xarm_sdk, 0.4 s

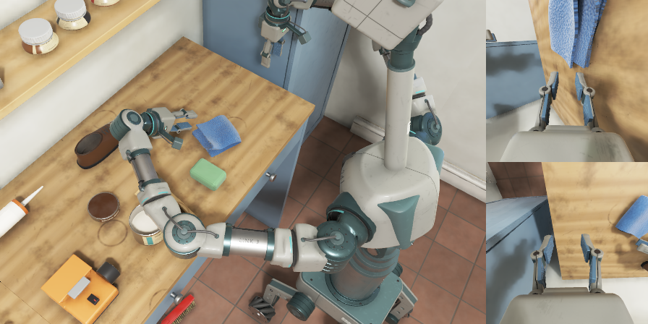R 536 -117 156, 0 0 -100, -5 100 0, 50. L 623 149 41, -16 -83 -53, 10 52 -85, 30. Camera 23 733 1052, 32 -47 -82, -78 -62 5
right.set_servo_cartesian([535.6, -117.4, 155.9, 180.0, -0.2, -176.9])
right.set_gripper_position(441)
left.set_servo_cartesian([623.0, 149.1, 40.6, -122.0, -0.2, 169.4])
left.set_gripper_position(266)

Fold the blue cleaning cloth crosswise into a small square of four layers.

right.set_servo_cartesian([535.5, -117.3, 156.3, 179.9, -0.2, -176.9])
left.set_servo_cartesian([626.5, 174.0, 73.1, -128.0, 0.1, 169.4])
left.set_gripper_position(398)
